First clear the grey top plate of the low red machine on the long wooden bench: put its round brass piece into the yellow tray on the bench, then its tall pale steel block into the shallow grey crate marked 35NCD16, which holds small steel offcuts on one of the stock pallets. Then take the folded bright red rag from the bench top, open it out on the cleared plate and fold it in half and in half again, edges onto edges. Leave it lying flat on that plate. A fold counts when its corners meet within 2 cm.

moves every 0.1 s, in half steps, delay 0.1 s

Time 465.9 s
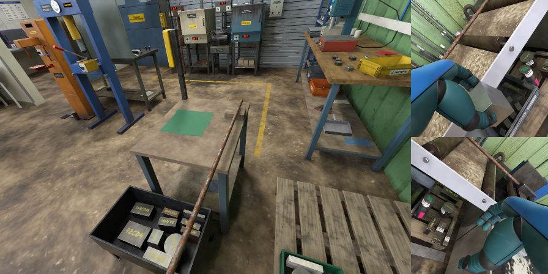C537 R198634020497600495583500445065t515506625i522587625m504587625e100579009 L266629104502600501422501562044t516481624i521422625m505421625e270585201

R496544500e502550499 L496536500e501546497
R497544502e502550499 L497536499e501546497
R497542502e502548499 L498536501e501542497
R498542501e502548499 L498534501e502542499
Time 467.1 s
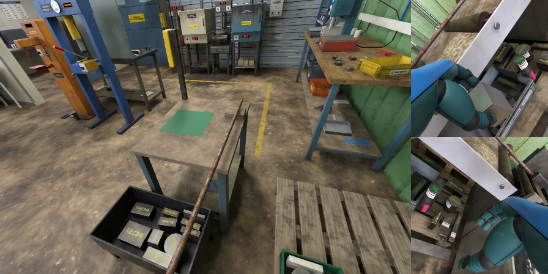C537 R198662020497600495583500445065t515506625i522587625m504587625e100607009 L266657104502600501422501562044t516481624i521422625m505421625e270613200

R498528501e502540499 L496522500t503471492e503536498
R498522501e502530499 L498514501e503526498
R497514502 L498506501
R497506502
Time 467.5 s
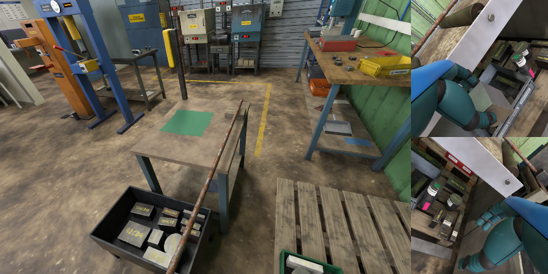C537 R198668020497600495583500445065t515506625i522587625m504587625e100615009 L266664104502600501422501562044t516481624i521422625m505421625e271621200

R497500502
hold
hold
hold
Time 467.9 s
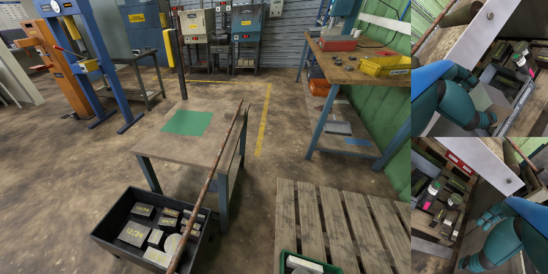C537 R198670020497600495583500445065t515506625i522587625m504587625e100616009 L266665104502600501422501562044t516481624i521422625m505421625e271621200

hold
R498502501e502510499 L498494501e503506498
R498510501 L498502501
R498518501e500524500 L498512501e501520497
R497524499e500530500 L496518500e501526497
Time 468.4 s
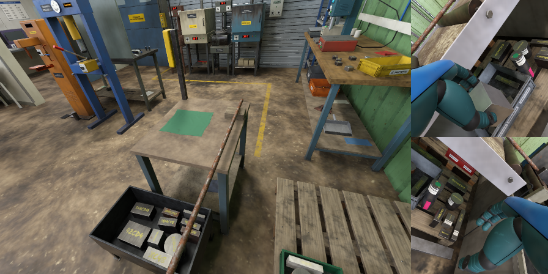C537 R198671020497600495583500445065t515506625i522587625m504587625e100617009 L266667104502600501422501562044t516481624i521422625m505422625e271623200

R497534502e500540500 L496528500e502536496
R497540502e500544500 L498532501e502540499
R497548502e500548500 L498538501e500544500
R498552501e501552502 L498544501e500548500
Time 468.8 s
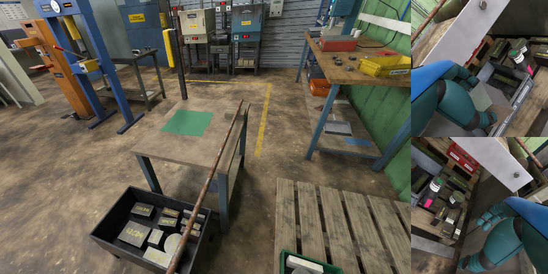C537 R198679020497600495583500445065t515506625i522587625m504587625e100624009 L266675104502600501422501562044t516481624i521422625m505422625e271630200

R498544501e501548502 L497536499e501542497
R498538501e500542500 L498530501e502538499
R497534499e502540499 L497526502e502536499
R497540499e502544499 L497532502e502540499
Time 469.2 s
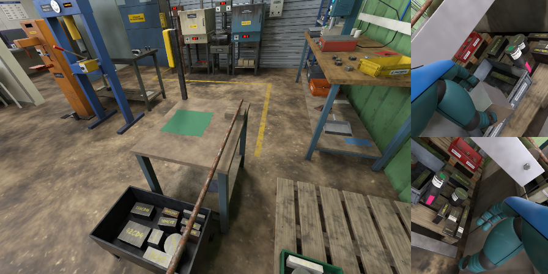C537 R198689020497600495583500445065t515506625i522587625m504587625e100634009 L266685104502600501422501562044t516481624i521422625m505422625e270639200

R498544501e500548500 L498536501e502544499
R498542501e502546499 L498534501e502542499
R498540501e502546499 L498532501e502542499
R497542502e500546500 L498534501e502542499
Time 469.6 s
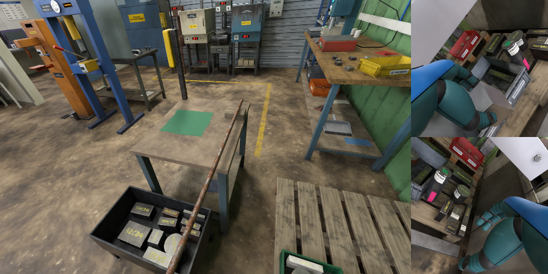C537 R198698020497600495583500445065t515506625i522587625m504587625e100643009 L266694104502600501422501562044t516481624i521422625m505422625e270648201

R497542502e500546500 L498534501e501542497
R498542501e500546500 L497534499e501542497
R498538501e502544499 L497530499e502540496
R498540501e502544499 L498532501e502540499
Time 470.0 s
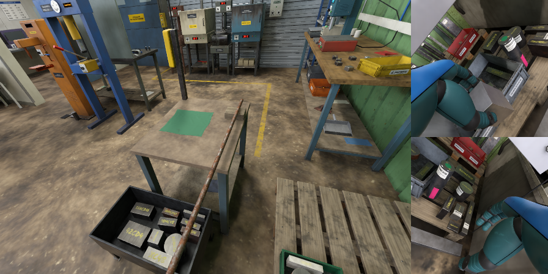C537 R198707020497600495583500445065t515506625i522587625m504587625e100652009 L266703104502600501422501562044t516481624i521422625m505422625e270658200

R498540501e500544500 L498532501e502540499
R498540501e500544500 L498532501e502540499
R497540499e500544500 L498532501e502540499
R497540499e500546500 L498532501e502542499
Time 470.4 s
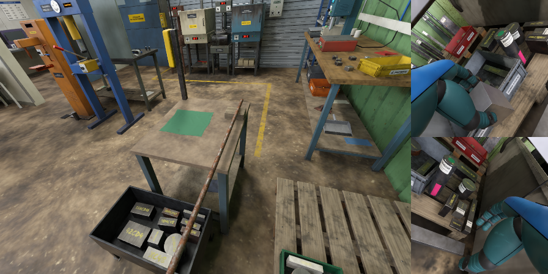C537 R198716020497600495583500445065t515506625i522587625m504587625e100661009 L266712104502600501422501562044t516481624i521422625m505422625e270666200

R498542501e500546500 L498534501e502542499
R498540501e502546499 L498532501e502540499
R498544501e502548499 L498536501e502544499
R498544501e502548499 L497536499e501544497
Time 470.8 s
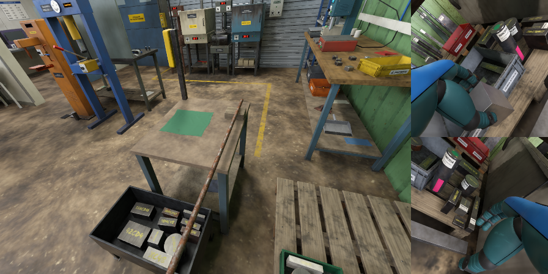C537 R198725020497600495583500445065t515506625i522587625m504587625e100670009 L266721104502600501422501562044t516481624i521422625m505422625e270675201

R498544501e500548500 L498536501e501544497
R498540501e500546500 L498532501e502542499
R498540501e500546500 L498532501e502542499
R498540501e502544499 L498532501t501471492i499519497e502540499
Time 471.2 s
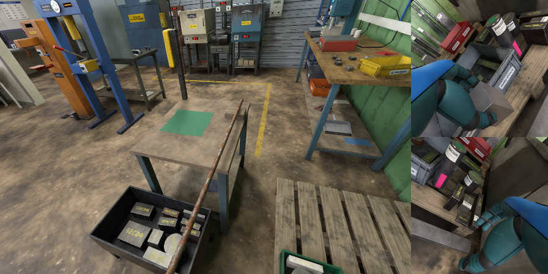C537 R198734020497600495583500445065t515506625i522587625m504587625e100679009 L266730104502600501422501562044t516481624i521422625m505422625e270685201

R498542501e502546499 L500534500e502542499
R498544501e500550500 L500536500e502544499
R498542501e500548500 L499534498e501544497
R498540501e500544500 L497532499e501540497
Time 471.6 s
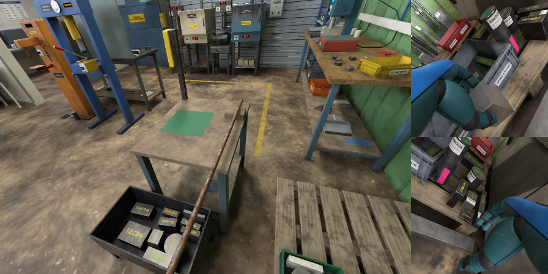C537 R198744020497600495583500445065t515506625i522587625m504587625e100688009 L266739104502600501422501562044t516481624i521422626m505421625e270694201

R500536500e502540499 L498526501e502536499
R500528500e502536499 L498520501e503532498
R498518501e501528497 L498510501e503524498
R498510501 L498502501
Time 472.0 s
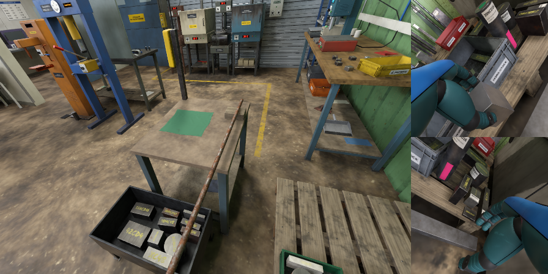C537 R198751020497600495583500445065t515506625i522587625m504587625e100697009 L266747104502600501422501562044t516481624i521422626m505421625e271702200

hold
hold
hold
hold
hold
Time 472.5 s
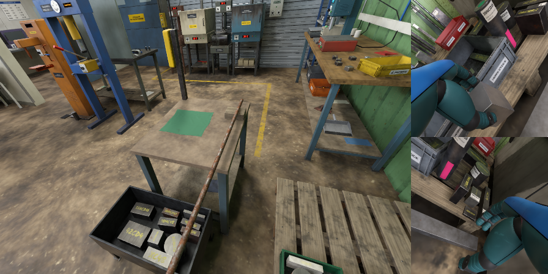C537 R198752020497600495583500445065t515506625i522587625m504587625e100699009 L266748104502600501422501562044t516481624i521422626m505422625e271704200

L504490495502498499500
L509492488502494499500
L519494474503486498500
L528494465504480495500
L532494460504478495500
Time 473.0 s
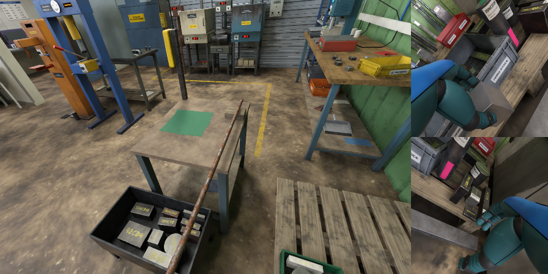C537 R198752020497600495583500445065t515506625i522587625m504587625e100699009 L268748102502600503419500558044t516481624i521422626m505422625e272706196

L532494460506478494500
L532494460507478496500
L532494457506478494500
L532494460504478495500
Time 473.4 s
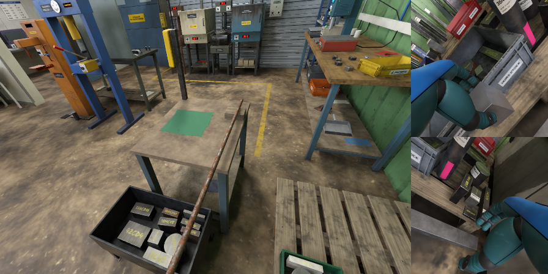C537 R198752020497600495583500445065t515506625i522587625m504587625e100699009 L274749094504600507411500545044t516481624i521422626m505422625e274711183

L535492460504480495500
L538492463505486497500
L541492463502490496500
L545490466
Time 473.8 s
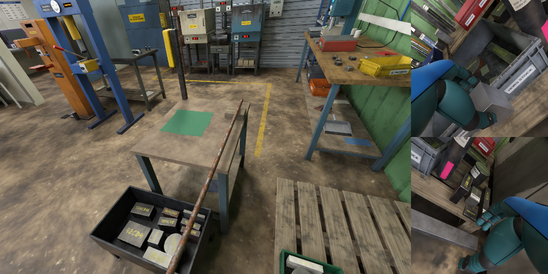C537 R198752020497600495583500445065t515506625i522587625m504587625e100699009 L282751086505599512405501533044t516481624i521422626m505422625e275713171

L548488467
L549488468e507488477
R498496501 L547488469
L549488468
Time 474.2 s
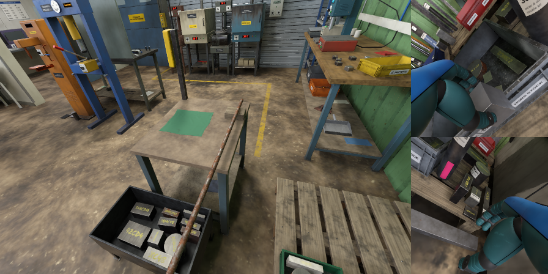C537 R198752020497600495583500445065t515506625i522587625m504587625e100699009 L291751079505599512405501530044t516481624i521422626m505422625e275713165

L549486468
L548488467
L549488468
L549488468
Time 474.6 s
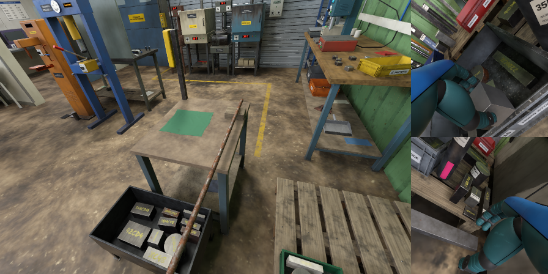C537 R198752020497600495583500445065t515506625i522587625m504587625e100699009 L301751072505599512405501531044t516481624i521422626m505422625e276711159

L550488467e500486465
L548488467
L547488469
L546492472
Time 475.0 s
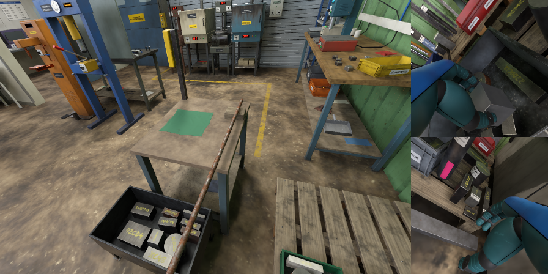C537 R198752020497600495583500445065t515506625i522587625m504587625e100699009 L312752065505599512405501531044t516481624i521422626m505422625e275709152

L544496473
L533508478
L526518482
L517530490
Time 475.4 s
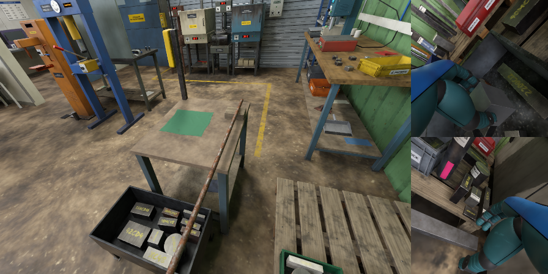C537 R198752020497600495583500445065t515506625i522587625m504587625e100699009 L321754060505599512405501530044t516481624i521422626m505422625e274708145

L511538496e489512486
L508544498
L508542498
L503532498
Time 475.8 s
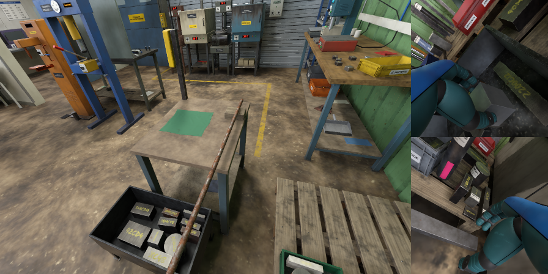C537 R198752020497600495583500445065t515506625i522587625m504587625e100698009 L324764058505599512405501531044t516481624i521422626m505422625e271711142

L503514501
L500496500
L500488500
hold
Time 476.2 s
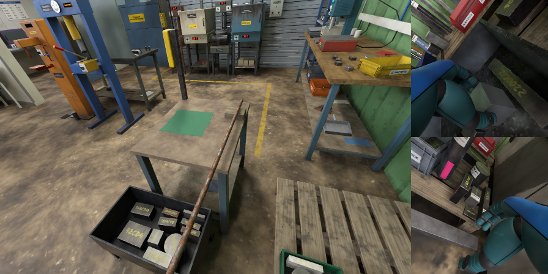C537 R198752020497600495583500445065t515506625i522587625m504587625e100699009 L325770058505599512405501531044t516481624i521422626m505422625e270714140

hold
hold
hold
hold
L503482501500500500500
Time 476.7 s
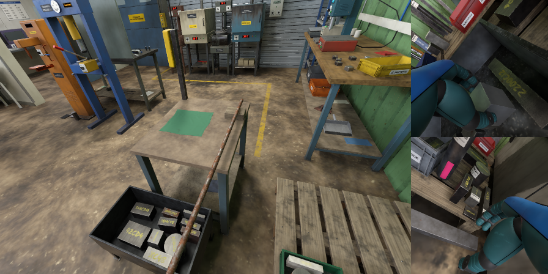C537 R198752020497600495583500445065t515506625i522587625m504587625e100699009 L325770058505599512405502531044t516481624i521422626m505422625e270714140

hold
hold
hold
hold
